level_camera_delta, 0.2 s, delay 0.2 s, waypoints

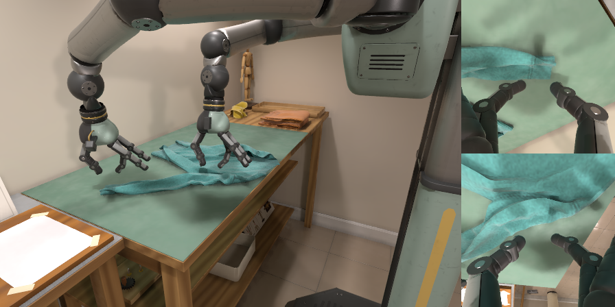R -58 313 741, -6 99 -14, 97 3 -25, 35, tips 0 -27 145, 23 103 129, 0 26 146, -23 102 129. L -339 312 702, -2 99 17, -99 0 -12, 33, tips 0 26 145, 23 -102 129, 0 -25 147, -23 -103 129. Base. Camera 1207, 0 36 93, 100 1 0

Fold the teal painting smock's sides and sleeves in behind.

R496533509505477497500t500500500i500500500m500499500r500501500 L502534484500506501501t500500500i500500500m500500500r500500500 B500500500
